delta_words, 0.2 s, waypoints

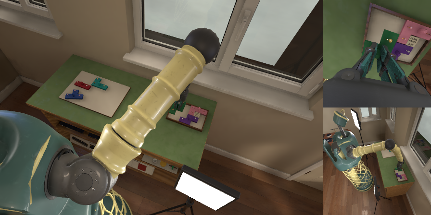R 169 1080 773, 0 100 -1, 92 0 -38, 12. Base. Camera 1200, 5 82 57, 100 -6 0

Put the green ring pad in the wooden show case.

R right 28 down 23 near 6 tipright 1 close 12 B500500500
